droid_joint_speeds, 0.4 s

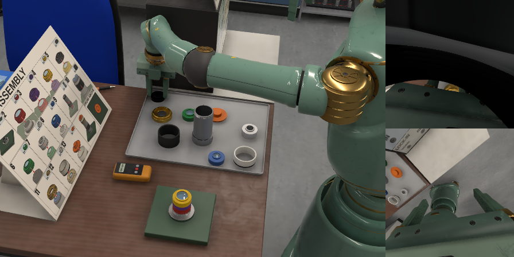R joints 127 45 -82 129 -105 121 -134, 381 -158 263, 0 0 -100, 0 -100 0, 110. L joints 103 16 -105 54 124 -90 -2, 663 154 28, 0 0 -100, -92 -40 0, 36. Torso joints 191. Base. Camera -87 1172 1032, 39 -63 -67, -84 -54 3

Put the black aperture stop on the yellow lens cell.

[0.00, 0.00, 0.00, 0.00, 0.00, 0.00, 0.00, 0.00, -0.02, 0.00, 0.00, -0.02, -0.01, 0.01, -0.02, 0.67, 0.000, 0.000, 0.000, 0.000]
